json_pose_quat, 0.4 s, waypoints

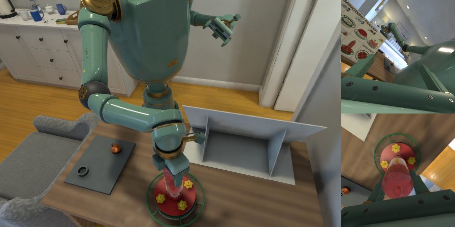R 521 -373 168, 0 0 -100, 98 -20 0, 55. L 205 221 306, 30 -95 8, -80 -20 57, 110. Base. Camera 767 -572 715, -55 47 -69, 69 72 -6
{"right": {"position": [0.521, -0.373, 0.168], "rotation": [0.001, 0.776, 0.631, 0.001], "gripper": 0.055}, "left": {"position": [0.205, 0.221, 0.306], "rotation": [0.591, 0.641, -0.220, 0.438], "gripper": 0.110}, "base": [0.000, 0.000, 0.000]}

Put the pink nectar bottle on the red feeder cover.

{"right": {"position": [0.521, -0.368, 0.167], "rotation": [0.006, 0.776, 0.631, 0.001], "gripper": 0.074}, "left": {"position": [0.206, 0.221, 0.306]}}
